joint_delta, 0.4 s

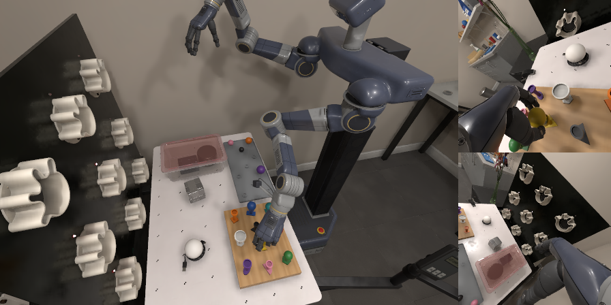R joints 23 110 -35 56 72 -110 3, 552 -151 571, 0 0 -100, 85 52 0, 96, tips 15 -12 123, 21 106 124, 4 106 125, -13 107 122, -28 104 102. L joints -27 67 100 103 -41 -57 -42, 452 432 103, 0 0 -100, -71 -70 0, 36, tips 15 -20 124, 23 -71 126, 6 -71 126, -10 -42 57, -22 -41 52. Torso joints 617. Base. Camera 605 750 881, -10 -70 -70, -99 17 -3

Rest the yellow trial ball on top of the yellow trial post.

Rt500500500 L499490508496512506499486t500494499i500502499m500502499r500501503l500501502 B500500500
